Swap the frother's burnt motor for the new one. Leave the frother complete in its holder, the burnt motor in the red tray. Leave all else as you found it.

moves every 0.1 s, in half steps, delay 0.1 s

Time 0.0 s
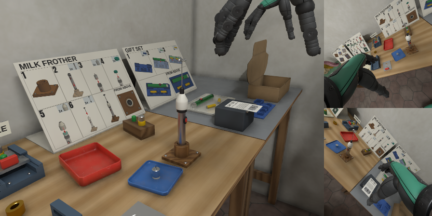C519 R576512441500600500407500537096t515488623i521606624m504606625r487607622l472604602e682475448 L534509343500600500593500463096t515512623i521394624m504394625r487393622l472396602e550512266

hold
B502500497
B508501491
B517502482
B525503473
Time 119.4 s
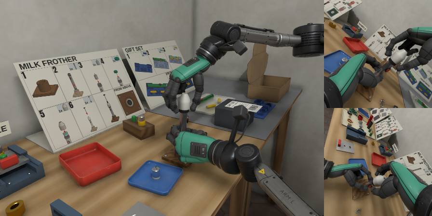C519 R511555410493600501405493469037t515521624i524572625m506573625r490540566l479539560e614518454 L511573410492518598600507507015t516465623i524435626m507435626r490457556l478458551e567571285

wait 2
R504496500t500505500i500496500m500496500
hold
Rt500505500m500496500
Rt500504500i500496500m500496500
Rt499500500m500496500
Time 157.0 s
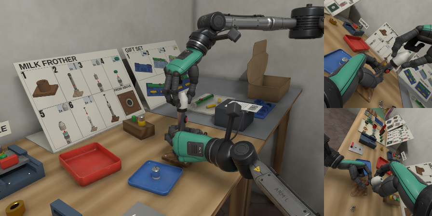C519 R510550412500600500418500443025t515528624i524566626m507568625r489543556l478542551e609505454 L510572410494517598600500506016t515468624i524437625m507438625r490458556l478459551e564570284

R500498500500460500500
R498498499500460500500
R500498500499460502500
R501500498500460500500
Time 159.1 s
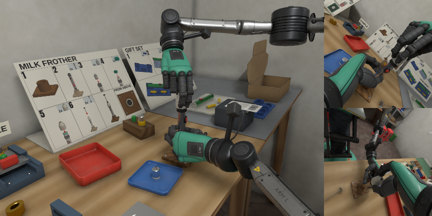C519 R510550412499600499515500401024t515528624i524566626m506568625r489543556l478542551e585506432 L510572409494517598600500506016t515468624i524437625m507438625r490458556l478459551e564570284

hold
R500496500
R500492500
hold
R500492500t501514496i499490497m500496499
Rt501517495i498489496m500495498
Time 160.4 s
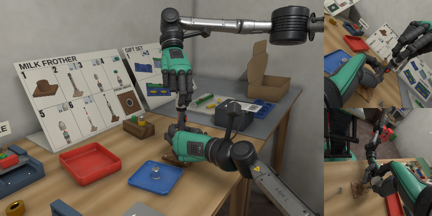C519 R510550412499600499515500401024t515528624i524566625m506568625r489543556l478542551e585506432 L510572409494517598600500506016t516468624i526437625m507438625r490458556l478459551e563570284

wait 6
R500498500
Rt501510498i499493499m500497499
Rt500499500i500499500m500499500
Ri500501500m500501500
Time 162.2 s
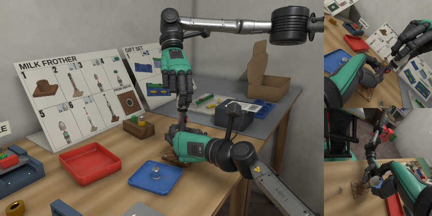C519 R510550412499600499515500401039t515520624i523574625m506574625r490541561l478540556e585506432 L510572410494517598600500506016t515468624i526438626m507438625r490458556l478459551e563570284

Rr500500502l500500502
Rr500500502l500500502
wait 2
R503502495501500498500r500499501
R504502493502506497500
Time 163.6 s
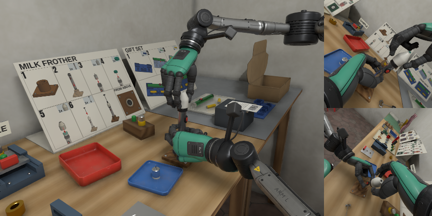C519 R510551411502600501430502429040t515519624i523574625m506574625r490540566l478539559e605509451 L510572410494517598600500506016t515468624i526438626m507438625r490458556l478459551e564570284

R502498501500596500500
R498496499500598500500
R499498497500598500500
R499500497502598501500
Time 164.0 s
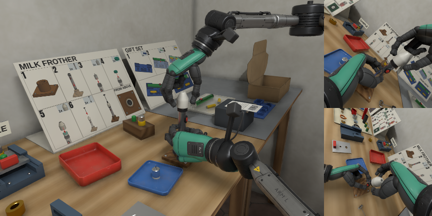C519 R511550411501600500401501488040t515519624i523574625m506574625r490540566l478539559e609502454 L510572410494517598600500506016t515468624i526438626m507438625r490458556l478459551e563570284

R501500498502598501500e451486468
R501500498501598498500 Lt505465483i496517493
R500498500501598498500
R498500499501598498500e430498440
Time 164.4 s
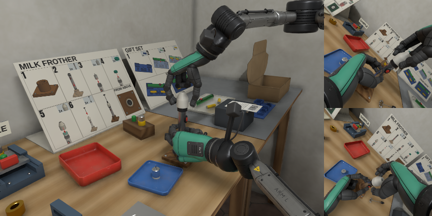C519 R510550411500600499415501553040t515519624i523574625m506574625r490540566l478539559e601500449 L510572410494517598600500506016t515468624i526438626m507438625r490458556l478459551e564570284

R499500497501598498500
R501500498502592497500
R504500497502562497500
hold
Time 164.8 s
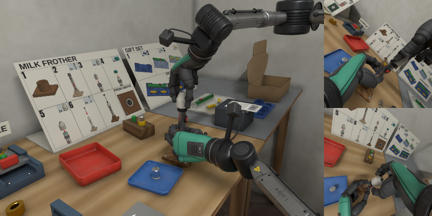C519 R510550411499600499465501594040t515519624i523574625m506574625r490540566l478539559e589500437 L510572410494517598600500506016t516468624i526438625m507438625r490458556l478459551e564570284

hold
hold
hold
Rt500505500i500496500m500495500
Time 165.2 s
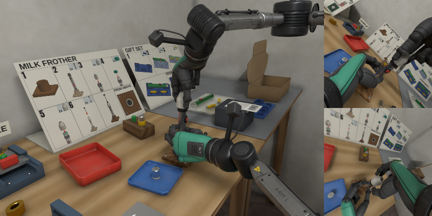C519 R510550411500600500476500597040t515519624i523574625m506574625r490540566l478539559e587501435 L510572410494517598600500506016t516468624i526438625m507438625r490458556l478459551e564570284

hold
Rt500505500m500495500
Rt500504500i500497500m500499500
Rt500504500i500497501
Rt500504500i500497501m500501500
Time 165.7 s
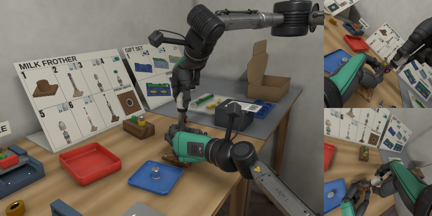C519 R510550410501600500476500597030t515525624i523570625m506570625r490540566l478539559e586501434 L510572409494517598600500506016t516469624i526438625m507438625r490458556l478459551e564570284

Rt500504500i500501500
Rt500502499i500497499m500498499
Rt501508497i500494498m500494498r500501498l501500499
Rt501514496i499490498m500491497r500500497l501500497
Rt501513497m500493498
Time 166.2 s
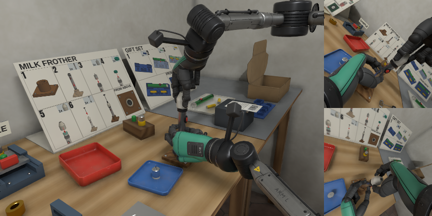C519 R510550410501600500476500597025t515528624i524569625m506569625r490540565l479539559e586501434 L510572409494517598600500506016t516469624i526438625m507438625r490458556l478459551e564570284

Rt501512497r500500497
Rr500500497l501500498
Rl501501498
Rr500500497l500501498
hold
Rr500501497l500500498
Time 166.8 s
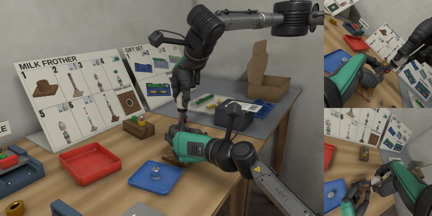C519 R510550410501600500476500597025t515528624i524568625m506568625r490540560l479540554e586501434 L510572409494517598600500506016t516469624i526438625m507438625r490458556l478459551e564570284

hold
Rm500495499r500501498l500501498
hold
hold
Rr500501499l500501499
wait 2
R500500500500486500500r500501499
R500500500500470500500
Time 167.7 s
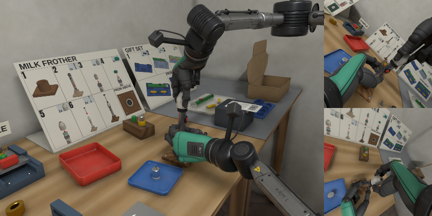C519 R510550410501600500476500597025t515529624i524568625m506568625r490542556l478542551e586501434 L510572409494517598600500506016t516469624i526438625m507438625r490458556l478459551e564570284

R500500500500460500500e523490529
R502498501500460500500
R501498498500460500500
R500498500499460502500
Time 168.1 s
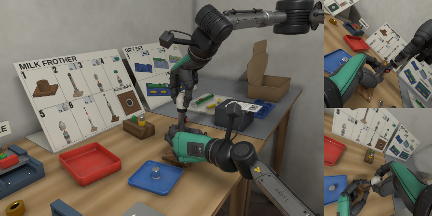C519 R510550410501600500454500589025t516529624i524568625m506568625r490542556l478542551e590500439 L510572409494517598600500506016t516469624i526438625m507438625r490458556l478459551e563570284

R500498500499460502500
R502498501500462500500
R500498500500462500500
R500498500500460500500e527496522
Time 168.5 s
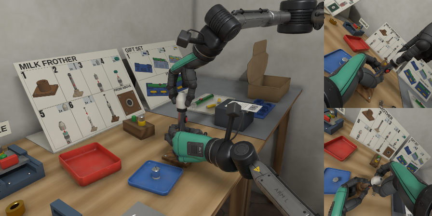C519 R510550410500600500432500573025t516529624i524568625m506568625r490542556l478542551e596500444 L510572409494517598600500506016t516468624i526438625m507438625r490458556l478459551e563570284

R500498500500460500500
R502498501500460500500
R502500501497460501500
R500500500497460501500
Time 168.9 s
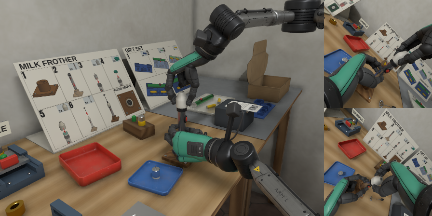C519 R510550411501600501414500551025t516528624i524568625m506568625r490542556l478542551e601499449 L510572409494517598600500506016t516468624i526438625m507438625r490458556l478459551e563570284

R500500500500462500500
R501498498500462500500e520498514
R502498501500460500500
R502498501500460500500
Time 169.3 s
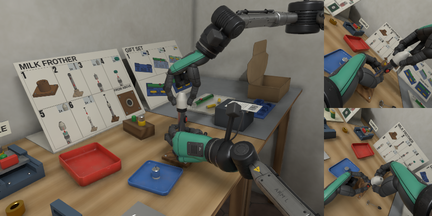C519 R510550411501600501404500526025t516528624i524568625m506568625r490542556l478542551e605500452 L510572409494517598600500506016t516468624i526438625m507438625r490458556l478459551e563570284

R501498503499462502500
R500498500497462501500
R500498500498460499500
R500498500500460500500
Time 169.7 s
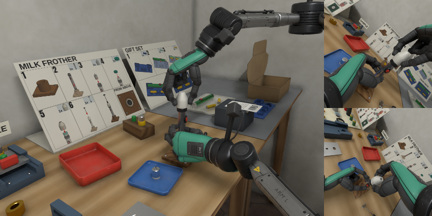C519 R511550411500600500400500499025t516528624i524568625m506568625r490542556l478542551e609501454 L510572409494517598600500506016t516468624i526438625m507438625r490458556l478459551e563570284

R500498500500460500500e503502502
R500498500500460500500
R500496500500460500500 Lt506465484i495518493
R502498501500460500500
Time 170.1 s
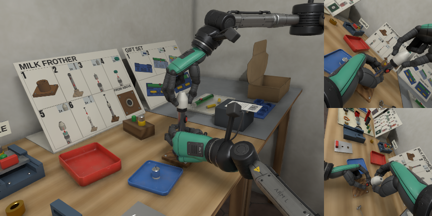C519 R511550411500600501404501471025t516528624i524568625m506568625r490542556l478542551e610502454 L510572409494517598600500506016t516468624i526438625m507438625r490458556l478459551e563570284

R502498501500460500500
R500498500500460500500
R500498500500460500500 Lt505465483i497519492
R500498500500460500500
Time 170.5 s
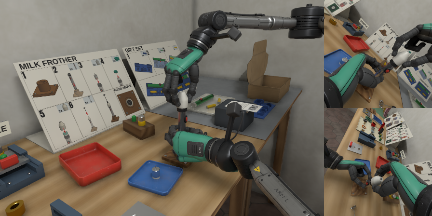C519 R511550411500600501416501446025t516528624i524568625m506568625r490542556l478542551e609505454 L510572409494517598600500506016t516468624i524437625m507438625r490458556l478459551e563570284

R500498500500460500500e484506488
R500496500500460500500t500512497i499493498
R500496500500462500500
R500498500500462500500t500513496m500495498
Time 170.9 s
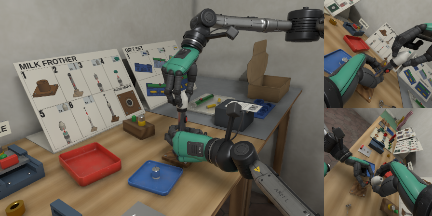C519 R510550412500600501434501425025t516528624i524568625m506568625r490542556l478542551e605507451 L510572409494517598600500506016t516468624i524438625m507438625r490458556l478459551e563570284

R500498500500460500500t500516496i499492498m500494498
R500496500500460500500t501518495i499491498m500493498
R500496500500460500500t501518494i499490497m500492497
R500496500500460500500
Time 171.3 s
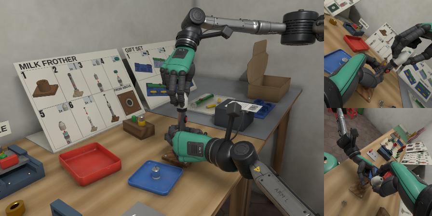C519 R510550412500600501457501410024t515529624i524568625m506568625r490542556l478542551e600509447 L510572409494517598600500506016t516468624i524438625m507438625r490458556l478459551e563570284

R500498500500460500500
R500498500500462500500
R500496500500462500500e463482468
R500496500501460498500
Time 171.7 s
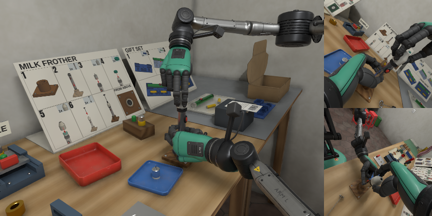C519 R510550412499600500483500401024t515528624i524567625m506568625r490542556l478542551e593509442 L510572409494517598600500506016t516468624i524438625m507438625r490458556l478459551e563570284

R500496500501460498500
R498498499500464500500
R498498499500476500500
hold
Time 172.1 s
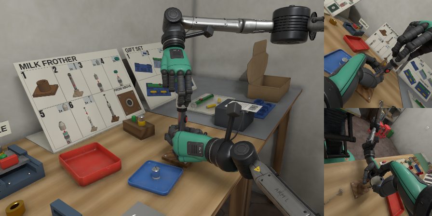C519 R510550412499600500510500401024t515529624i524567625m506568625r490542556l478542551e586506434 L510572409494517598600500506016t516468624i524438625m507438625r490458556l478459551e564570284

hold
hold
Lt504465484i497518493m498518492
hold
hold
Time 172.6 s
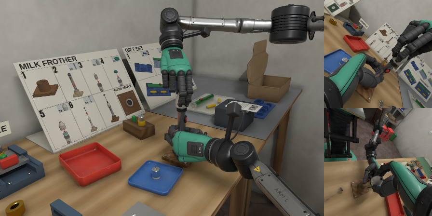C519 R510550412500600500515500401024t515529624i524567625m506568625r490542556l478542551e585505432 L510572409494517598600500506016t516468624i524438625m507438625r490458556l478459551e564570284

Rt501509498i499495499m500496499 Lm499516493
Rt501500500i500499500m500499500
Rt500499500i500501500m500501500
Rt500499500i500502500m500502500
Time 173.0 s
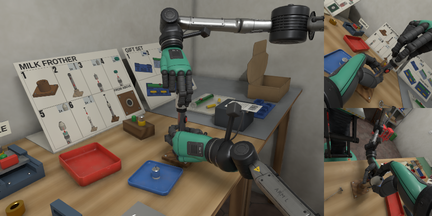C519 R510550412500600500514500401026t516527624i524568625m506568625r490542556l478542551e585505432 L510572409494517598600500506016t515468624i524437625m504438625r490458556l478459551e564570284

Rt499499500i500502500m500503500
Rt499498500i500503500m500503500
Rt499493500i500504500m500504500r500500503l501498502
Rt500494500r500499503l500499503
Rr500498507l501498505
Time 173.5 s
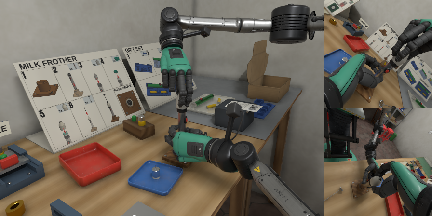C519 R510549412500600500514500401033t515524624i524572625m506572625r490542556l478542551e585505432 L510572409494517598600500506016t515468624i524438625m504438625r490458556l478459551e564570284

Ri500501500m500501500r500499504l500499503
Rr500499503 Lt504465484
Rr500500502l500500502
Rl500500503
Rr500500502l500500502
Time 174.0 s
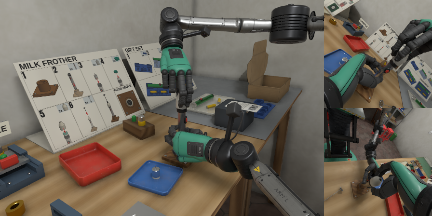C519 R510550412500600500514500401040t515519624i524574625m506574625r490540562l478540556e585505432 L510572409494517598600500506016t514468624i524438625m504438625r490458556l478459551e563570284

Rr500500502l500500502
Rr500500502
R503504499
R504508497501506498500l501499501
R504506497501538498500
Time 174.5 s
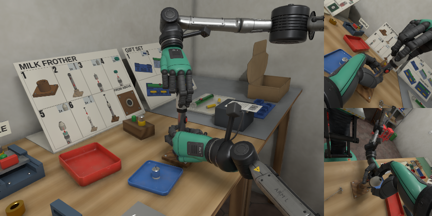C519 R510550412500600500515500401040t515519624i524574625m506574625r490541565l478540559e585505432 L510572409494517598600500506016t514468624i524438625m504438625r490458556l478459551e563570284

R503502499500572500500
R503498502499592502500e584514584
R502498501499598502500
R500498500499598502500
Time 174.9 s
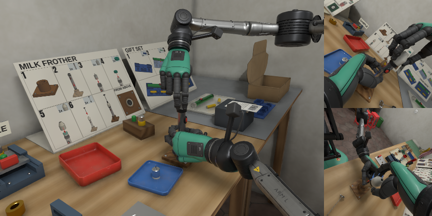C519 R510551412501600501474501403040t515519624i524574625m506574625r490541566l479539560e595509443 L510572410494517598600500506016t514468624i524438625m504438625r490458556l478459551e563570284

R501498498499598502500e565480548
R501498498499598502500
R501498498499598502500
R501498498499598502500
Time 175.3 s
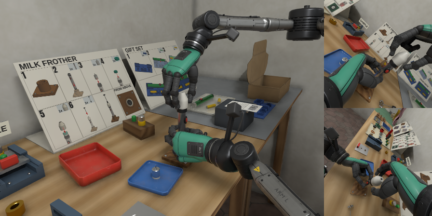C519 R511551411501600501419501441040t515519624i524574625m506574625r490541566l479539560e608505453 L510572409494517598600500506016t514468624i524438625m504438625r490458556l478459551e563570284

R501498498499598502500 Lt503465484i498519492
R500498500499598502500
R498498499500598500500e465480480
R498498499500598500500 Li496517493
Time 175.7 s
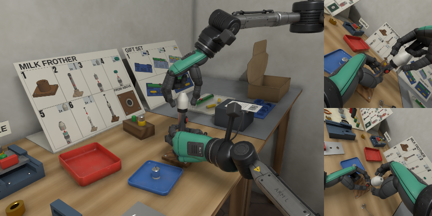C519 R511551411500600499400500505040t515519624i524574625m506574625r490541566l479539560e609500454 L510572410494517598600500506016t514469624i526438625m504438625r490458556l478459551e563570284

R498500499503598499500
R498500499503598499500e434492449
R498498499501598498500
R500498500501598498500
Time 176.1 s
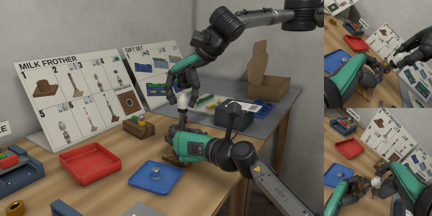C519 R510551411499600499425500566040t515519624i524574625m506574625r490541566l479539560e598498447 L510572410494517598600500506016t513469624i525438625m504438625r490458556l478459551e563570284

R501500498501592498500
R502500497501560498500e461504455
R502500497501526498500
hold
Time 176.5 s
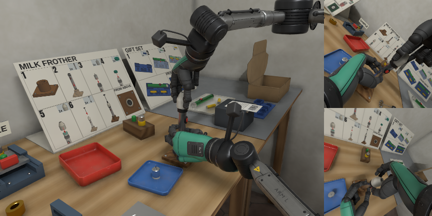C519 R510551411499600500474500597040t515519624i524574625m506574625r490541566l479539560e587499436 L510572409494517598600500506016t513469624i525438625m504438625r490458556l478459551e563570284

hold
hold
Rt500505500i500495500m500495500
hold
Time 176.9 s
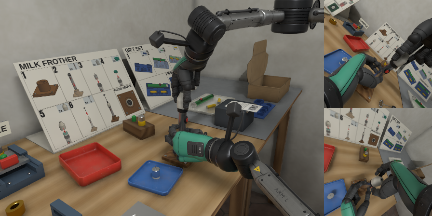C519 R510551411499600500477500597040t515519624i524574625m506574625r490541566l479539560e587499435 L510572409494517598600500506016t513469624i525438625m504438625r490458556l478459551e563570284

Ri500495500m500495500
Rt500504500i500495500m500495500
Rt500504500i500495500m500495500 Lt505465484i496518493m502516493
Ri500495500m500499500
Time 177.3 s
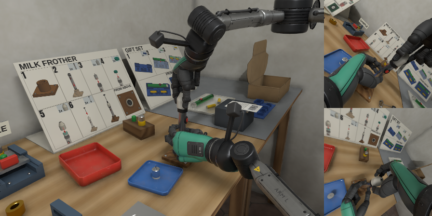C519 R510551411499600500476500597028t515525624i524567625m506568626r490541566l479539560e587499435 L510572409494517598600500506016t513469624i525438625m504438625r490458556l478459551e563570284

Ri499498499m500498499
Rt501511497i499496498m500494497r500500498l500501498
Rt501514496i499494498m500492497r500500497l501500497 Lm499517492
hold
Ri499493499r500500497l501500497
Rm499492498r500500497
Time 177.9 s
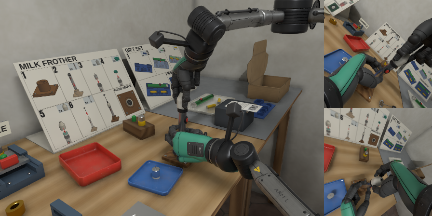C519 R510551411499600500476500597025t516527624i524566625m507567625r490540563l479539557e587499435 L510572409494517598600500506016t514469624i525438625m507438625r490458556l478459551e563570284

Rl500500498
Ri499493498r500500497l500500498
hold
Rr499501497l500501498
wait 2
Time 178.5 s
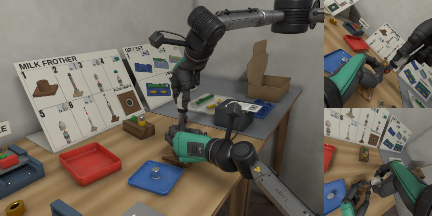C519 R510551411499600500476500597024t515526624i524565625m506567625r490541558l479540553e587499435 L510572409494517598600500506016t514469624i525438625m507438625r490458556l478459551e563570284

Rt500513497r500501498l500501498
hold
Lt505465483i496519492
Rr500502499l500501499
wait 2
R500498500500484500500
R500498500500470500500
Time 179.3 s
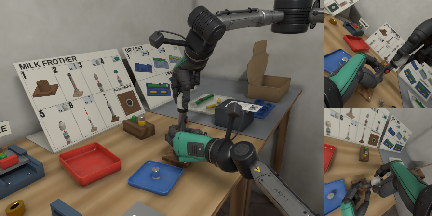C519 R510551411499600500476500597024t515526624i524565625m506567625r490543555l478542550e587499435 L510572409494517598600500506016t514469624i525438625m507438625r490458556l478459551e563570284

R501498503500462500500
R502500501500460500500
R502498501500460500500
R501498498498460499500e526492526
